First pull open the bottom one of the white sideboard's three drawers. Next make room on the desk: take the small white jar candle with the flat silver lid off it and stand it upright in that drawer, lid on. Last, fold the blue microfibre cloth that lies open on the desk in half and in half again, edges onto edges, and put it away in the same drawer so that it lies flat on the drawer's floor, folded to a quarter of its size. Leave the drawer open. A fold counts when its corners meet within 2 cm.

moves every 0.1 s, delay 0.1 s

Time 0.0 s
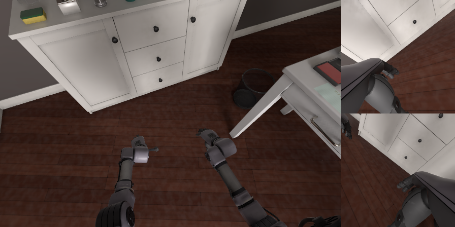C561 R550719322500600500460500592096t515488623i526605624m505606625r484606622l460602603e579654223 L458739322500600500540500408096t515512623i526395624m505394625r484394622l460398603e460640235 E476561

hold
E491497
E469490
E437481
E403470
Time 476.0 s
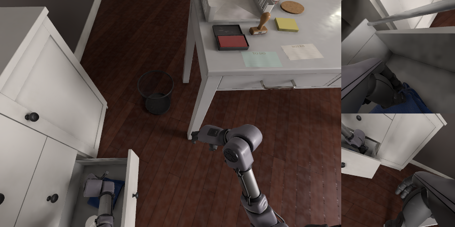C562 R537665300500600500413500550060t515509625i524584625m505584625r489540566l473537560e580654222 L394753270514599493589485457003t515466626i521447626m505449627r489460566l473462559e445652209 E480562

L500497500t501485496i499508498m500508496r500500498l500500499
L500494500t502480493i499510496m500510494r500500497l500500497
L500493499t502479493i499511496m500511495r500500497
L498494499500499500500r500500497l500500497
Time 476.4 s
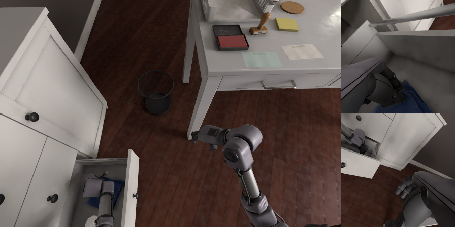C562 R537665300500600500413500550060t515509625i524584625m505584625r489540566l473537560e580654222 L394751270514599494589485457001t515465626i521448626m505449627r489460564l473462558e446652208 E480562

L497496499r500500497l500500498
L496498500500499500500r500500497l500500498
L496499500500499500500r500500497l500500498
L496500499m500510494r500499497l500499498
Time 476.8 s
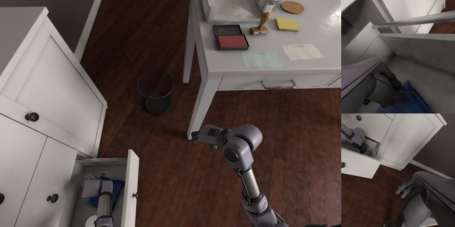C562 R537665300500600500413500550060t515509625i524584625m505584625r489540566l473537560e580654222 L393750270514599494589485458001t514465626i521448626m505450627r489460560l473462555e446652206 E480562

Ll500499498
Lr500499498l500499498
Lr500499498l500499498
hold
Lr500499499l500499499
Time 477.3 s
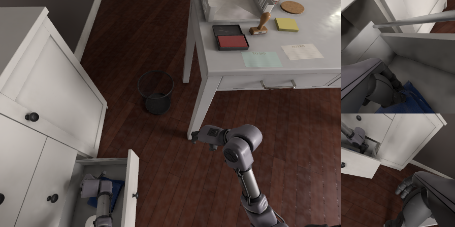C562 R537665300500600500413500550060t515509625i524584625m505584625r489540566l473537560e580654222 L393750269514599494590484458001t514465626i521448626m505450627r488458556l472461551e445652206 E480562

L499499500
Lr500499500
L499500500500499500500
L498500500
L497500501
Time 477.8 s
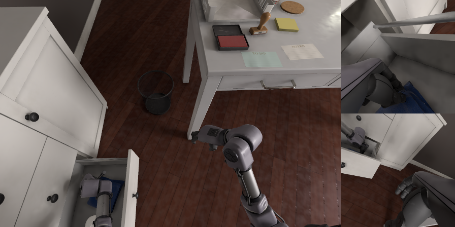C562 R537665300500600500413500550060t515509625i524584625m505584625r489540566l473537560e580654222 L392749269514599494590484459001t514465626i521448626m505450627r488457556l472460551e445652206 E480562

L496499501500499500500
L496499501
L497499501
L498500501
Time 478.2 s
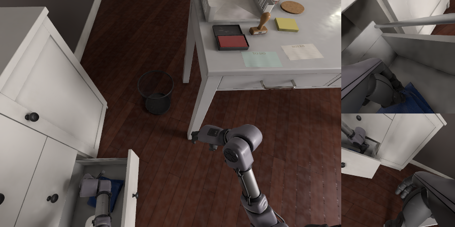C562 R537665300500600500413500550060t515509625i524584625m505584625r489540566l473537560e580654222 L391749270514599494590484460001t514465626i521448626m505450627r488457556l472460551e444652207 E480562

L499500500
hold
hold
hold
L500501500
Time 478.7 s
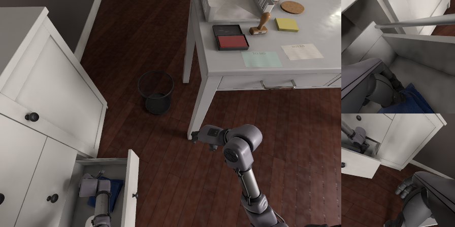C562 R537665300500600500413500550060t515509625i524584625m505584625r489540566l473537560e580654222 L391749270514599494590484460001t514465626i521448626m505450627r488457556l472460551e444652208 E480562

L500502500
L500503500
L500503500
L501504499
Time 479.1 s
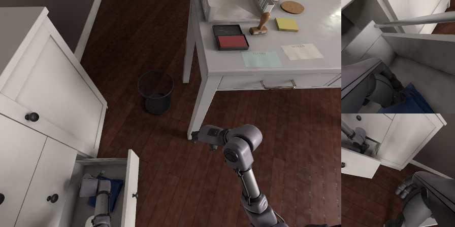C562 R537665300500600500413500550060t515509625i524584625m505584625r489540566l473537560e580654222 L390750270514599494590484460001t514465626i521448626m505450627r488457556l472460551e444651208 E480562

L501504499
L500503500
L500502500
hold
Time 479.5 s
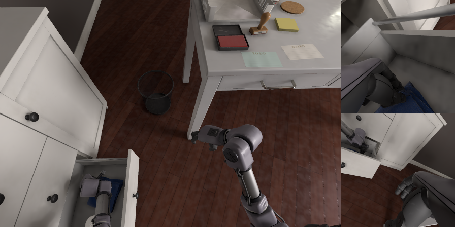C562 R537665300500600500413500550060t515509625i524584625m505584625r489540566l473537560e580654222 L391752270514599494590484460001t514465626i521448626m505450627r488457556l472460551e443651209 E480562

hold
Lt502480493
L500500500500500501500t502483495i499508497m500507496r500501502l500500502
Lt501491497i500499500m500500497r500503506l501502505
L500501500501500502500t501492498m500499498r500501507l501502506
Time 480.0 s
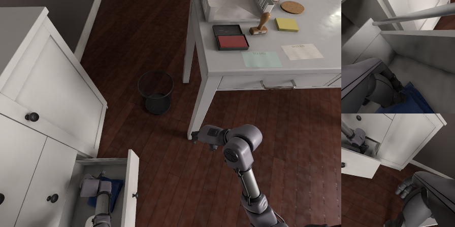C562 R537665300500600500413500550060t515509625i524584625m505584625r489540566l473537560e580654222 L391752270514599494590485460001t514465626i521448626m505450627r488457556l472460551e443651210 E480562

Lt501496498i500495500m500496498r500501506l500501505
L500500500501500502500t500495499i500500498m500499499r500501505l500500504
L498499501t500498499i500497498m500496499
L497500501t500498499i500500498m500498499
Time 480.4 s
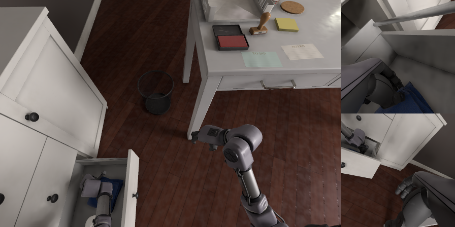C562 R537665300500600500413500550060t515509625i524584625m505584625r489540566l473537560e580654222 L390752270511599495591488460004t515463625i521443626m505445625r489460565l473462559e444651209 E480562

L496500502501500501500t501502499i500496498m500495499
L497499502t500507498i501493498m500492499
L498496500500501501500t500512499i501489499m500490500
L499493499500502501500t500513500i501489501m500491501
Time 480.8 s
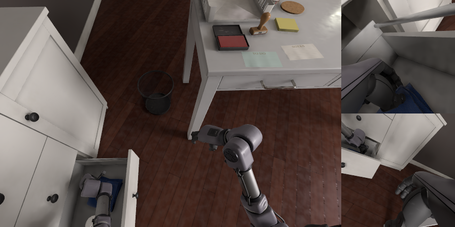C562 R537665300500600500413500550060t515509625i524584625m505584625r489540566l473537560e580654222 L389751270510599496591489460014t515466623i522437623m505437624r489460566l473462559e443651210 E480562

L500490498500503500500t500508501i500494502
L501488497500504500500
L501489498500504500500i500501501
L502493499
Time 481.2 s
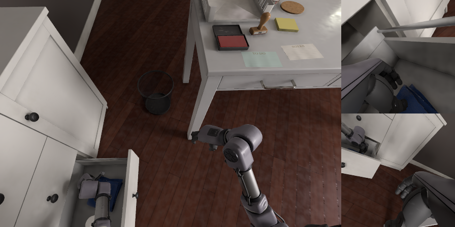C562 R537665300500600500413500550060t515509625i524584625m505584625r489540566l473537560e580654222 L389747269509599496589490455031t515476624i523429625m505430625r489460566l473462559e445652205 E480562

L501496500500501500500
hold
hold
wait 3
L502500500500503500500t500499500i500501500
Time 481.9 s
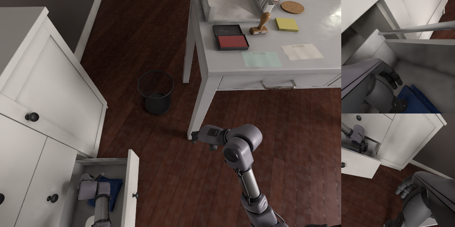C562 R537665300500600500413500550060t515509625i524584625m505584625r489540566l473537560e580654222 L389746269509599495588490454031t515476624i523430625m505430625r489460566l473462559e445653202 E480562

L503499500499506500500m500501500
L506498499499511499500t500497500i500502500m500502500
L508498499498515499500t500499500i500501500m500501500
L509497498498518500500t500498500i500502500m500501500
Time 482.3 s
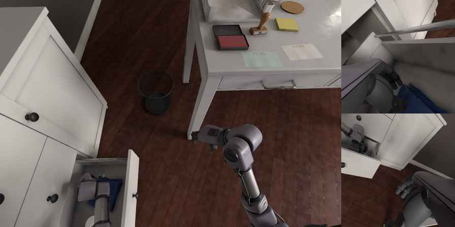C562 R537665300500600500413500550060t515509625i524584625m505584625r489540566l473537560e580654222 L391745269509599494584489447029t515475624i522431625m505431625r489460566l473462559e446653201 E480562

L510497498498519500500t500500501i500501500
L510497498498520499500t500497500i500502500m500502500
L510498499498520499500t500499500i500501500m500501500
L510497499498520499500
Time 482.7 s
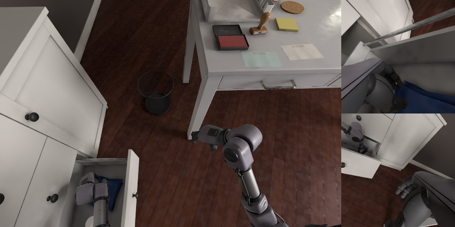C562 R537665300500600500413500550060t515509625i524584625m505584625r489540566l473537560e580654222 L395744268507599489567487427026t515474625i522433625m505432625r489460566l473462559e447654197 E480562

L510497499498520499500m500501500
L510497498498520499500
L510497497498520499500m500501500
L509498496498519500500
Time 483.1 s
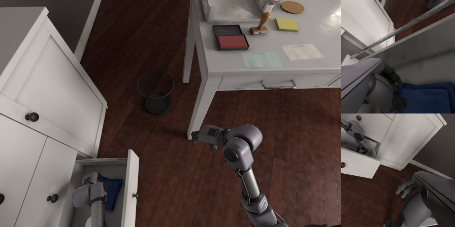C562 R537665300500600500413500550060t515509625i524584625m505584625r489540566l473537560e580654222 L399743268504599484543484411024t515473624i522434625m505434625r489460566l473462559e446654194 E480562

L508499496498519500500t500499500i500501500m500501500
L508500495498520500500t500496499i500502499m500502499r500500499
L508501494498520500500t500499500i500501500m500501500r500499500
L509501494498520500500t500498500i500501500m500501500
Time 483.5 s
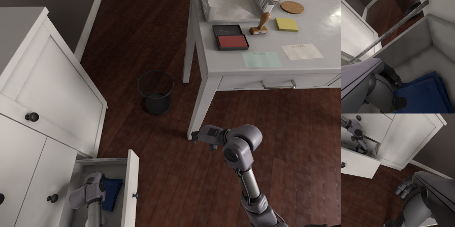C562 R537665300500600500413500550060t515509625i524584625m505584625r489540566l473537560e580654222 L403742265498598481514481403020t515471624i522435625m505435625r489460566l473462559e446654192 E480562

L509500494498520500500t500494499i500503500m500503500r500500498l500500498
L508500494498519500500t500499500i500501500m500501500r500501500l500501500
L508500494498519500500t500496499i500502499m500502499r500500499l500500499
L508500494498519500500t500503501i500499501m500499501r500500501l500500501
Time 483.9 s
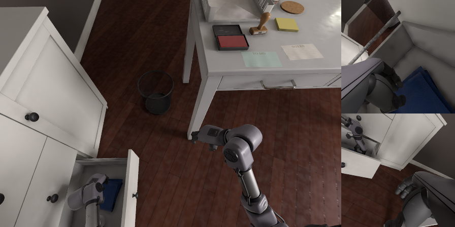C562 R537665300500600500413500550060t515509625i524584625m505584625r489540566l473537560e580654222 L406743263492598479486478403016t515468624i522437625m505437625r489460565l473462559e445654190 E480562

L508500494498520500500i500499501r500500501
L508500494498519500500t500498500i500501500m500501500
L508500494498519500500t500499500m500501500
L508500494497519500500t500501500i500501500
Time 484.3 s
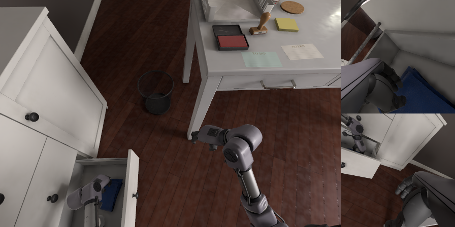C562 R537665300500600500413500550060t515509625i524584625m505584625r489540566l473537560e580654222 L409743260485597480460476412016t515468624i522437625m505437625r489460566l473462559e444654190 E480562

L508501493497520500500t500501500
L507501493498519501500t500501500
L505501492498519501500
L503501490498519501500
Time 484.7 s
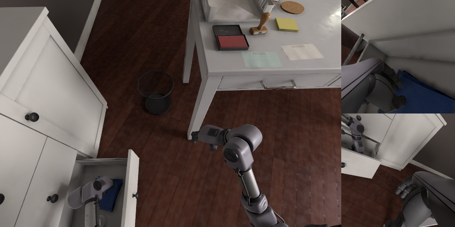C562 R537665300500600500413500550060t515509625i524584625m505584625r489540566l473537560e580654222 L412743257479596482437473427016t515469624i522437626m505437626r489460566l473462559e444654191 E480562

L500502489497519501500i500501500m500501500
L499502488497519501500
L498501489498520501500t500499501
L499502489498519501500
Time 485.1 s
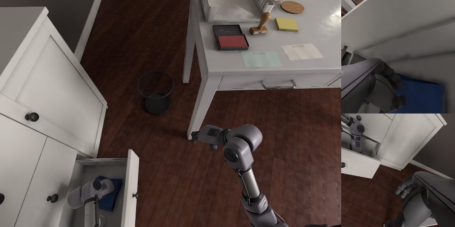C562 R537665300500600500413500550060t515509625i524584625m505584625r489540566l473537560e580654222 L412743253473595486420469448016t515469624i522438626m505438626r489460566l473462559e444654191 E480562

L499502488497519502500t500499500
L500502488497519502500
L499502488498519502500i500501500m500501500
L499502488498520501500
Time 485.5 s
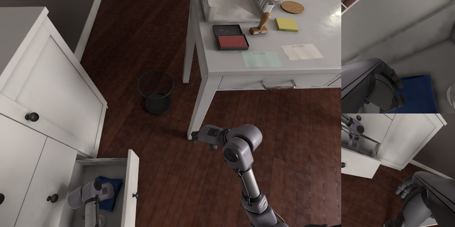C562 R537665300500600500413500550060t515509625i524584625m505584625r489540566l473537560e580654222 L411744248467594491410466473014t515468624i522438626m505438625r489460566l473462559e444654191 E480562

L498502488497519501500
L499502489497518502500
L499502490498517502500
L500501493499513501500
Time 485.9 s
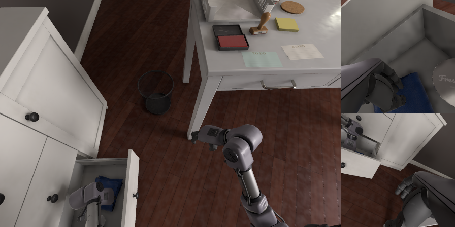C562 R537665300500600500413500550060t515509625i524584625m505584625r489540566l473537560e580654222 L411745244463593498407463499014t515468624i522439626m505439625r489460566l473462559e445654191 E480562

L500501495499509501500
hold
L500500499499501500500
hold
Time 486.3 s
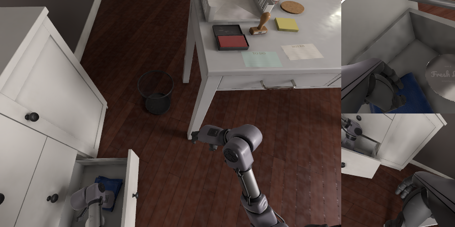C562 R537665300500600500413500550060t515509625i524584625m505584625r489540566l473537560e580654222 L410745242462593501408462510014t515468624i522439626m505439625r489460566l473462559e446654190 E480562

L500500501500500500500
L500500500
L500501498500501500500
L500503496500503500500
L500506492499505500500
